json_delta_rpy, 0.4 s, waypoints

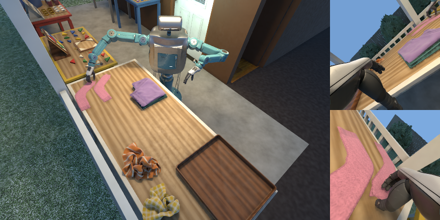R 408 -723 825, 3 -1 -100, 94 -34 4, 36, tips 15 22 124, 21 72 125, 5 74 125. L 478 210 967, 23 -19 -95, -73 62 -30, 96, tips 16 12 123, 21 -106 124, 4 -106 125. Base. Camera 1666 47 1970, -64 -2 -77, -7 100 4

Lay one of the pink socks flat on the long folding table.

{"right": {"position": {"x": 2.7, "y": 1.4, "z": -11.4}, "rotation": {"roll": 0.0, "pitch": 0.7, "yaw": 0.0}, "grip": 0.39, "thumb": {"thumb_x": 0.1, "thumb_y": -1.1, "thumb_z": 0.1}, "index": {"index_x": 0.0, "index_y": 1.1, "index_z": 0.1}, "middle": {"middle_x": 0.0, "middle_y": -0.2, "middle_z": -0.1}}, "left": {"thumb": {"thumb_x": 0.3, "thumb_y": 0.1, "thumb_z": 0.2}, "index": {"index_x": 0.1, "index_y": -0.1, "index_z": -0.1}, "middle": {"middle_x": -0.1, "middle_y": 0.1, "middle_z": 0.1}}}
